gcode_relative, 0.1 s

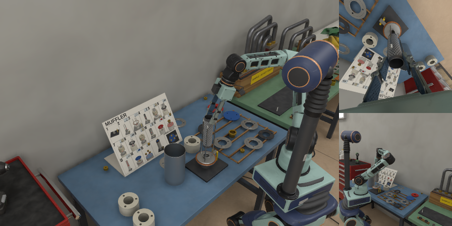R 326 267 324, 8 31 -95, -98 22 -1, 43. Base. Camera -637 945 1144, 74 -36 -57, -44 -90 0

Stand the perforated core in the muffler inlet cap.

G91 G1 X-0.7 Y-2.0 Z-15.8 A0.5 B-0.4 C0.0 S38.3
